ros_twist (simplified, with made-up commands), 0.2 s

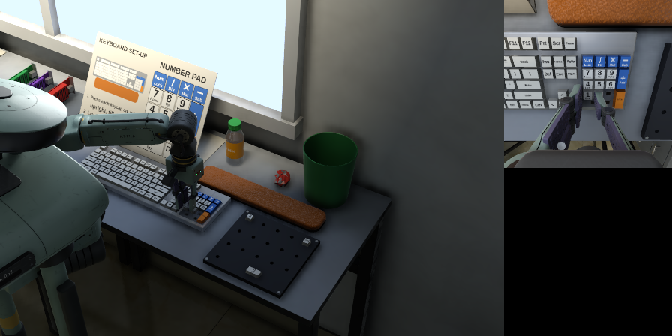R 619 69 844, 0 0 -100, 18 -98 0, 20. Base. Camera -333 -977 2169, 57 50 -65, 66 -75 1

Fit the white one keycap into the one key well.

twist: {linear: {x: 0.000, y: 0.001, z: -0.003}, angular: {x: 0.00, y: 0.00, z: 0.00}}
gripper: {position: 0.028}
cmd_vel: {linear: {x: 0.000, y: 0.000}, angular: {z: 0.00}}
